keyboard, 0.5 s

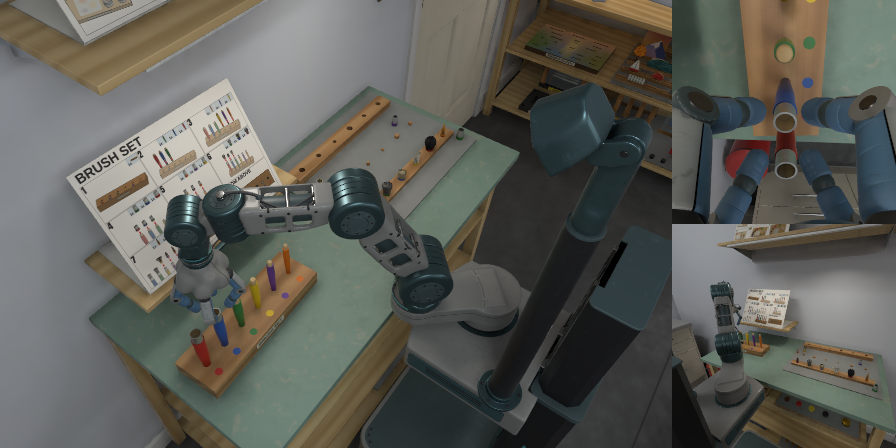R -258 977 620, 0 100 0, 17 1 -98, 47, tips 0 -33 157, 32 0 157, 0 33 157, -33 0 157. Base. Camera 1184, 0 76 65, 100 0 0

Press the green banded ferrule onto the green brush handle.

> r4 x1
